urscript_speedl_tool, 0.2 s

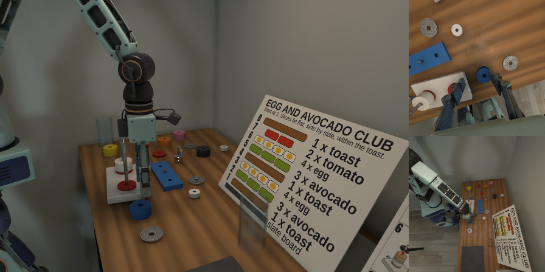R -152 372 691, -1 100 0, 30 1 -95, 68. Base. Camera 452, 0 34 94, 100 -1 0

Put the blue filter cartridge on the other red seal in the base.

speedl(in_tool([-0.055, 0.070, 0.034, 0.00, 0.00, 0.00]), a=5)
rq_move(129)
set_base([0.000, 0.000, 0.00])
